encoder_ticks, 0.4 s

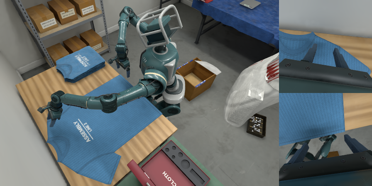R joints 127 4 -98 109 -56 75 47, 279 59 937, 1 -1 -100, 77 -64 1, 110. L joints 112 49 -124 60 -97 62 -123, 638 518 897, 41 37 -83, 68 -74 1, 51. Torso joints 252. Base. Camera 6 935 1871, 10 -60 -80, -99 -17 0
3495,2096,932,3290,1414,2904,2588,110,3325,2607,640,2734,947,2755,645,51,252,0,0,2048

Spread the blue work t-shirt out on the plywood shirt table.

3465,2072,890,3327,1361,2843,2630,70,3263,2572,656,2635,978,2721,593,51,252,0,0,2048
